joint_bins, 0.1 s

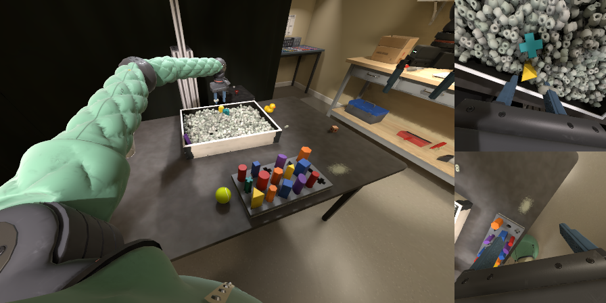R joints 91 45 -65 90 -90 115 -135, 834 -303 399, 0 0 -100, 0 -100 0, 110. L joints 99 38 -112 52 106 -80 -119, 1020 485 149, 0 0 -100, -76 65 0, 48. Torso joints 579. Base. Head 24 42. Camera 142 35 593, 67 30 -68, 41 -91 0

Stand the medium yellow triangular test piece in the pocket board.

128 128 128 128 128 128 128 255 128 128 128 128 128 128 128 112 128 128 128 128 128 128
